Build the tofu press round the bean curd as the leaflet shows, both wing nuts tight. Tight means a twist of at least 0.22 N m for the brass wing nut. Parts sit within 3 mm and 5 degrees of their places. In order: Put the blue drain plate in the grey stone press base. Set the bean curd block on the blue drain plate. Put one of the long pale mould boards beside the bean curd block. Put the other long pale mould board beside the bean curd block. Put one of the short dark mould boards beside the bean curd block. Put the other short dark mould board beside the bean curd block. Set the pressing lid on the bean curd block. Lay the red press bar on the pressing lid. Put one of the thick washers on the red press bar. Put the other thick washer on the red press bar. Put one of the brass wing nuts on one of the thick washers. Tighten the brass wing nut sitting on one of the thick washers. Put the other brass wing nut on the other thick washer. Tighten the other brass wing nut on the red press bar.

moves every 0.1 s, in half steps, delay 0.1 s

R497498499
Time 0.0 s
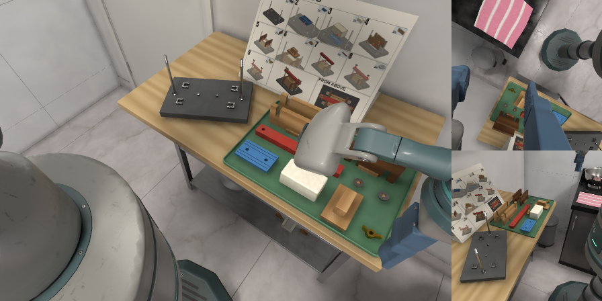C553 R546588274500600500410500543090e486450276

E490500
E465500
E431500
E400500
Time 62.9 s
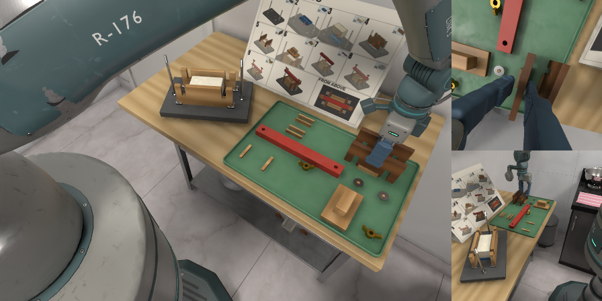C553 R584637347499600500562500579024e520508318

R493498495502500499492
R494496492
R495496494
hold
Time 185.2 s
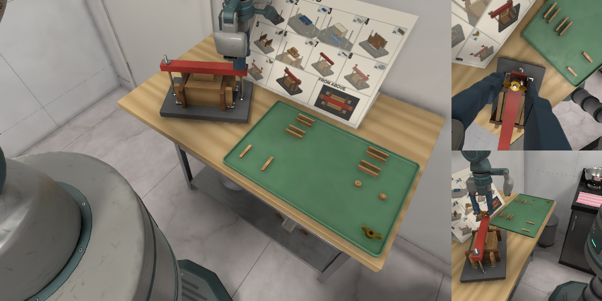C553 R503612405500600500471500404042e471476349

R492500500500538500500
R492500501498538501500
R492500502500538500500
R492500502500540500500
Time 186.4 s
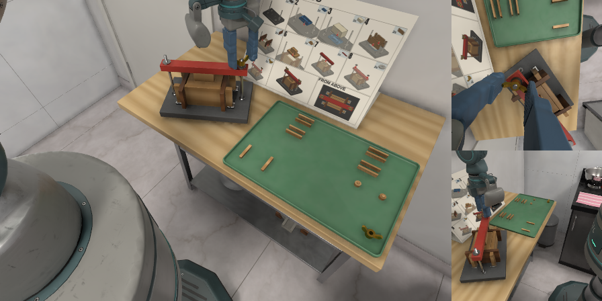C553 R499612408500600500408500461042e469476351

R494500504500538500500
R494500504500538500500
R495500505500538500500
R495500505500538500500
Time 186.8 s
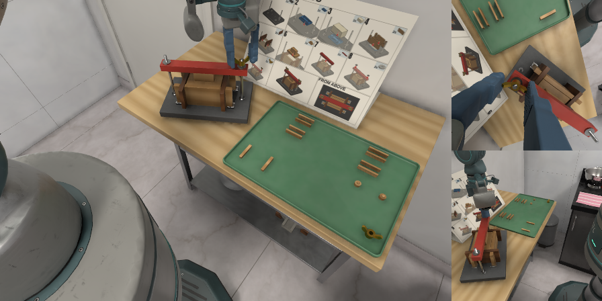C553 R499612409500600500401500489042e469477352

R495500506500538500500
R496500506502538500500
R496500506502538502500
R498500504500538502500
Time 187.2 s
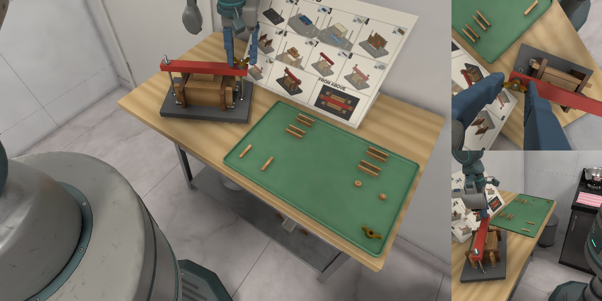C553 R499612411500600500402500518042e469478352

R499500504500538500500
R499500504500538500500
R499500504500540500500
R500500504500540500500
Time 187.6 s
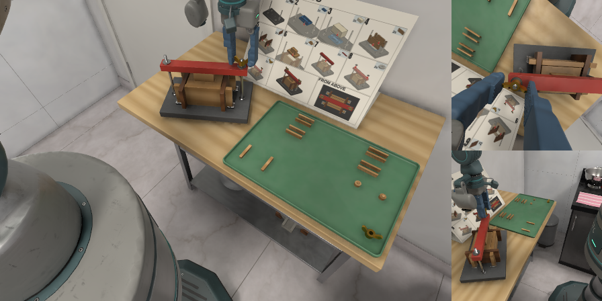C553 R500612412500600499411500545042e469479353

R500500504500536500500
R499498503502528499500
R498500501502518499500
R498500501500514500500
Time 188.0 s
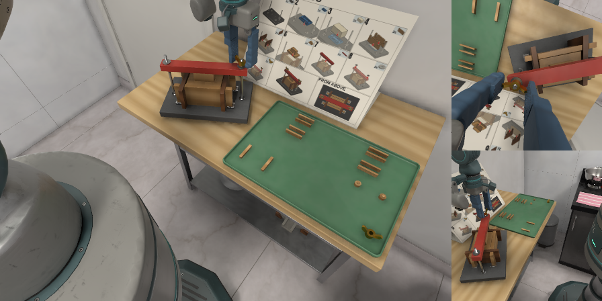C553 R500612413500600500422500563042e469479353

R497500500501512502500
R497500500501512502500
R499500501500514500500
R500500503500524500500
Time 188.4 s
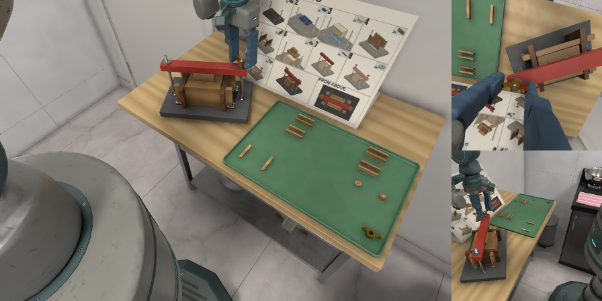C553 R501612414500600500429500570042e470480353

R500500503500532500500
R500500503500526500500
R499500502500518500500
R499498502500514500500
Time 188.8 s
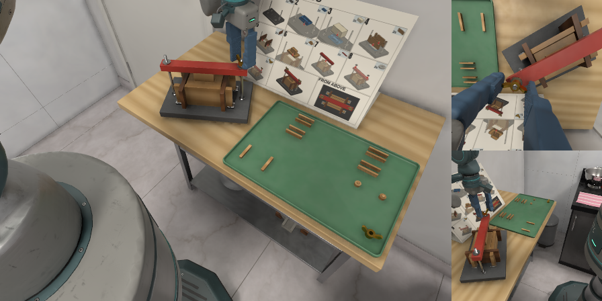C553 R501612414500600499443500582042e470481354

R497500501500512500500
R497500501501512498500
R499498502503514499500
R499500502502524501500
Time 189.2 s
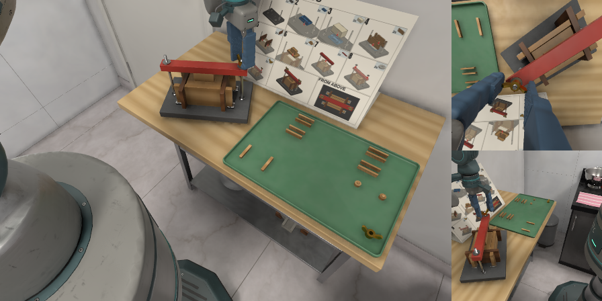C553 R502612415500600500452500588042e470481354

R501500503500532500500
R502500501500526500500
R500498500500518500500
R499498502502514501500
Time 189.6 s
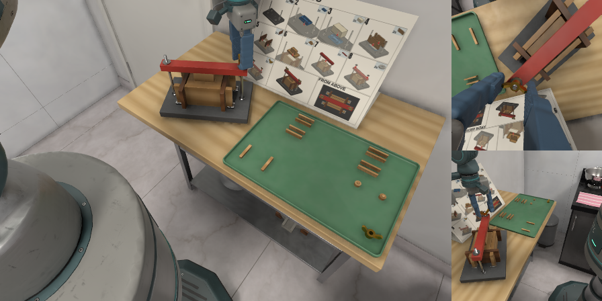C553 R503612415500600499469501595042e471481354

R497498501502512501500
R498500501500512500500
R500500500500514500500
R502498500500524500500
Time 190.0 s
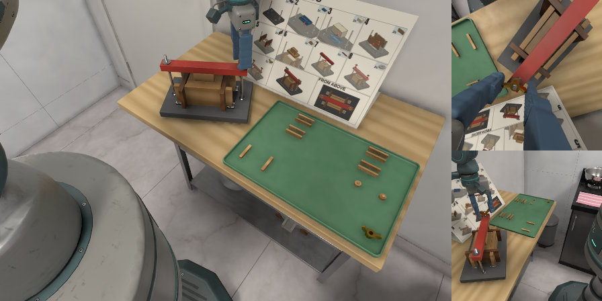C553 R503612415499600499479501598042e471482354

R504498501502534498500
R504498501502538498500
R504500500500538500500
R502500500500532500500
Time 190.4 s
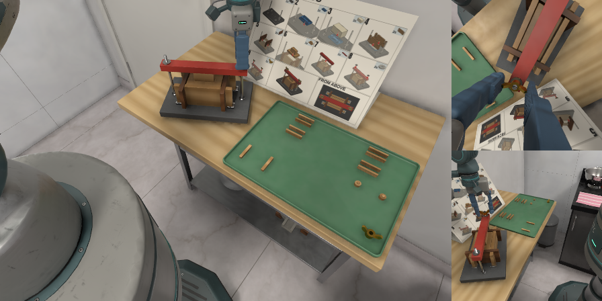C553 R505612415500600500505500600042e472482354

R502498500500524500500
hold
R498498500502504500500
hold
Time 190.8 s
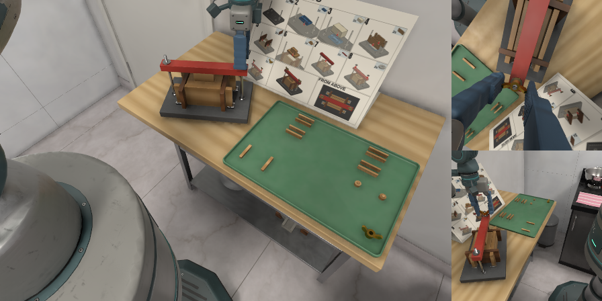C553 R505612415499600500516500599042e472482354

hold
R498496500
R498494500
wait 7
R498494500500500498514
R498494500500500498508
hold
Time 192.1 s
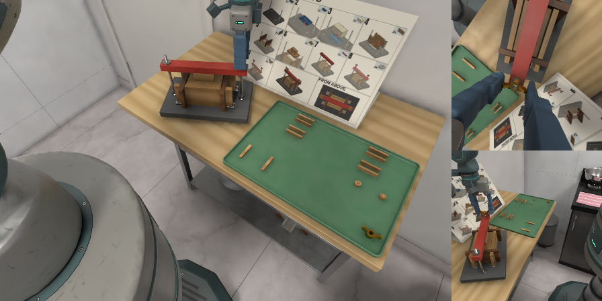C553 R505612415500600500516500599042e472482354

hold
R496498501500486500500
R492498503500464500500
R488498502500438500500
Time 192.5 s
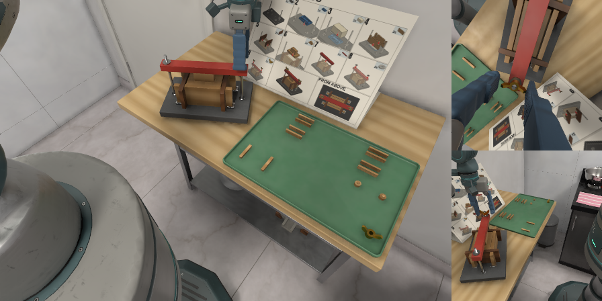C553 R505612416500600500509500600050e471482354

R482498497500414500500
R479498492500400500500
R478498488500396500500
R483496485502396501500
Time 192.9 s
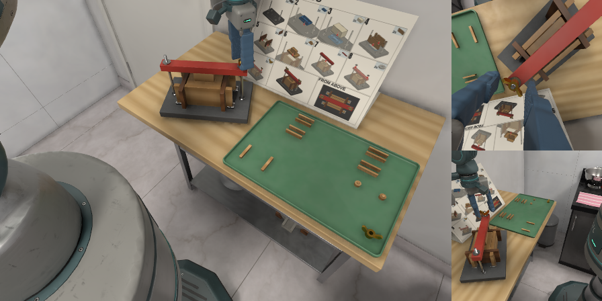C553 R501612415500600500447500585050e469480354

R485496481499396502500
R489498478498398501500
R492498477500398500500
R498498475500396500500
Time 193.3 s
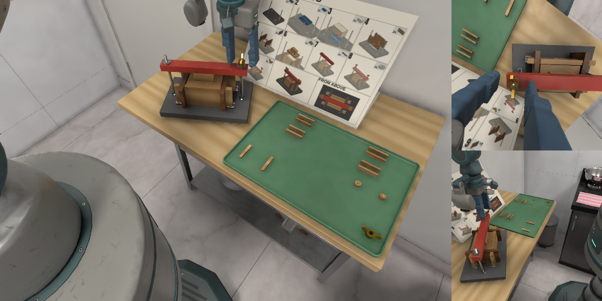C553 R498612411500600500403500523050e469478352

R501496476500396500500
R505498476500396500500
R509498480500396500500
R511498481498396499500
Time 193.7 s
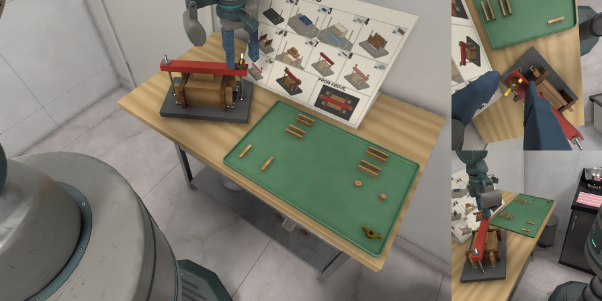C553 R499612407500600500415500448050e470476350

R515496484498396499500
R516496488500408500500
R516498495500426500500
R511498500500452500500
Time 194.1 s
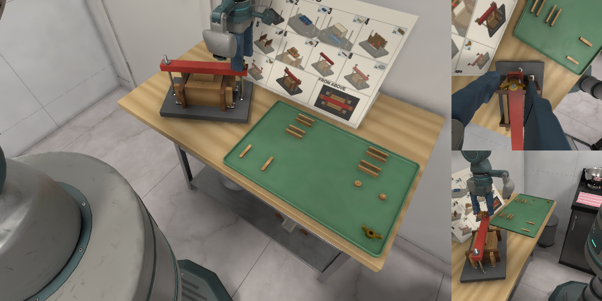C553 R502612404500600500470500405050e472476349

R504498501500478500500
hold
hold
hold
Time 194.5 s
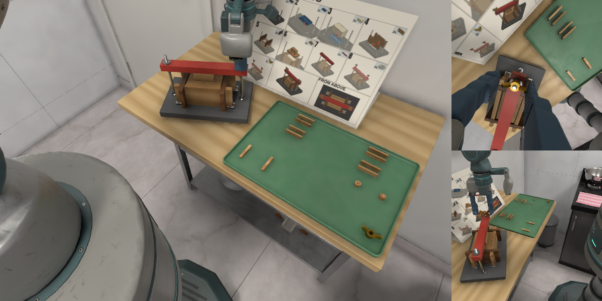C553 R504612404500600500486500401050e472476349

hold
R498496498500500500487
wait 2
R498498498
hold
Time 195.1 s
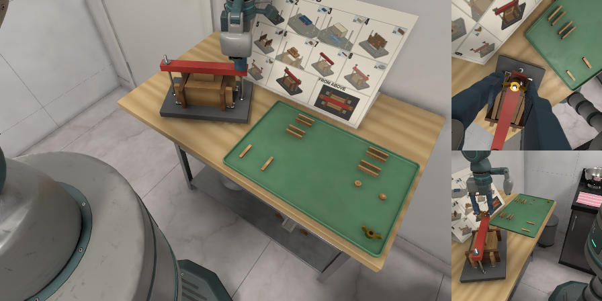C553 R504612404500600500486500401042e472476349

hold
R498498498500500500493
R498498498500500500504
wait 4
R496498499500516500500
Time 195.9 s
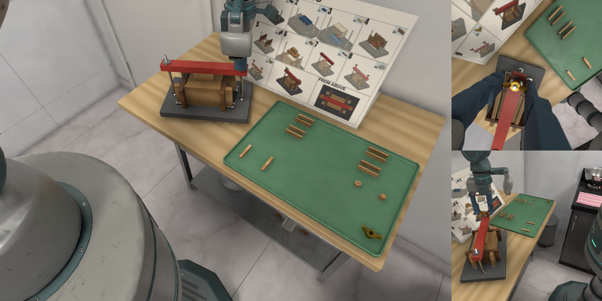C553 R504612404500600500486500401042e472476349

R492498499500532500500
R490498500500546500500
R488498503500556500500
R487498505500562500500
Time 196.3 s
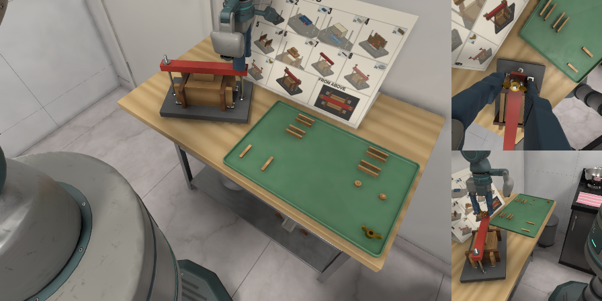C553 R502612405500600500460500408042e471476350

R488498506500564500500
R488498508501564502500
R489498509501562502500
R491498510501562501500
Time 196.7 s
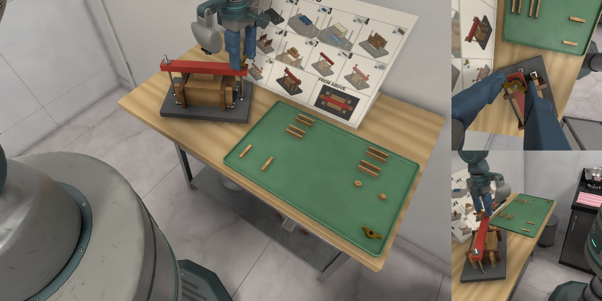C553 R500612406500600499422500437042e470476351

R493498510502564501500
R494498511502564501500
R496498511500562500500
R497498512500562500500
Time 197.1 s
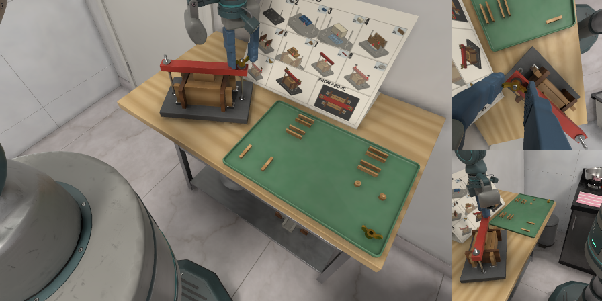C553 R499612409500600499402500480042e469477352

R498498512502564500500
R502498512502564500500
R503496512502562500500
R505496511502562500500
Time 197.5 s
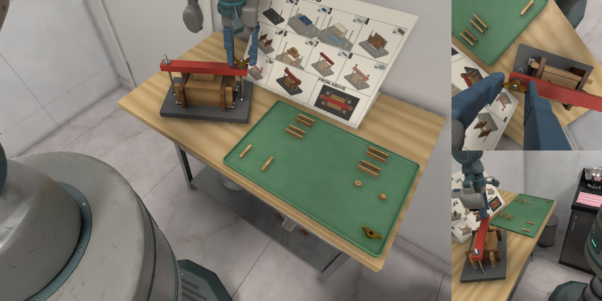C553 R499612411500600499404500528042e469479353

R506498511502564499500
R507498510502564499500
R508498509502562499500
R509498508502562499500
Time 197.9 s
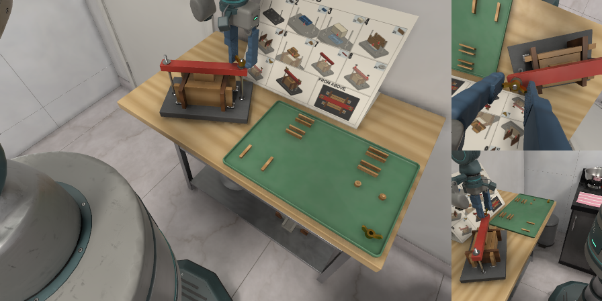C553 R501612414499600500428500569042e470480353

R510498507501562499500
R511496505501564498500
R511496504500564500500
R512496503500562500500
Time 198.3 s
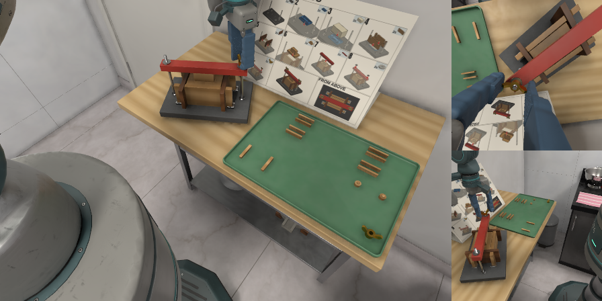C553 R503612415499600500468500595042e471481354

R512496501501560498500
R510496500500552498500
R508496498500538498500
R504496500500520498500
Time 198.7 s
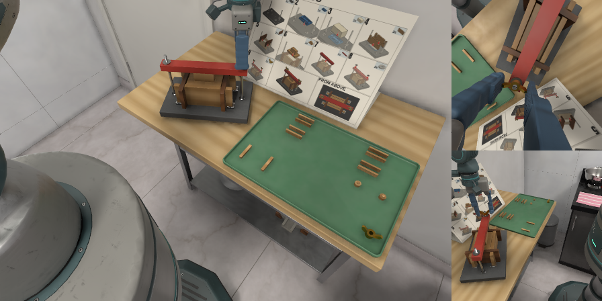C553 R505612415499600500509500600042e472482354

R502496500
hold
hold
R500498498500500500500
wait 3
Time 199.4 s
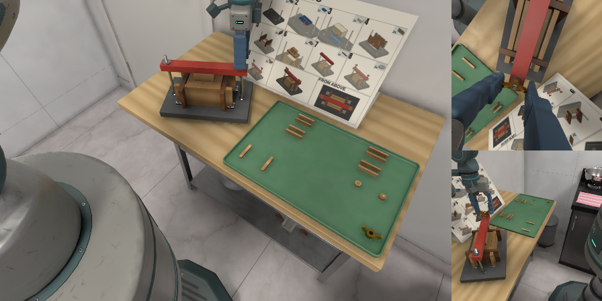C553 R505612415500600500515500599042e472482354

R500498498500500500500
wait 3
R498498498500500500515
R498498498500500500508
hold
hold
R498496498500494500500
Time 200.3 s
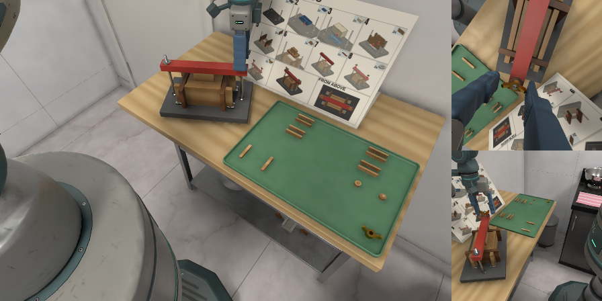C553 R505612415500600500515500599050e472482354

R494496501500472500500
R490496503500448500500
R484496499500422500500
R480498493500404500500
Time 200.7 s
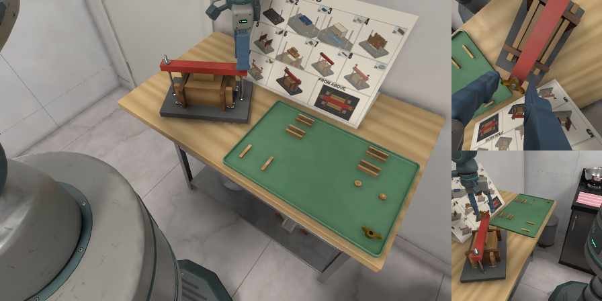C553 R503612416500600500479500598050e471482354

R478498489500398500500
R479496487500398500500
R482496483500396500500
R489498480500396500500
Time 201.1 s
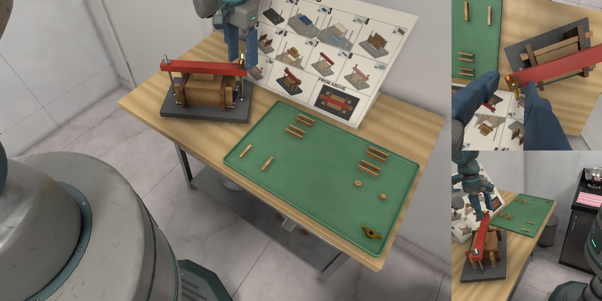C553 R499612413500600500417500555050e469479353

R493498478500398500500
R495498476500398500500
R499498476500396502500
R504498476500396502500
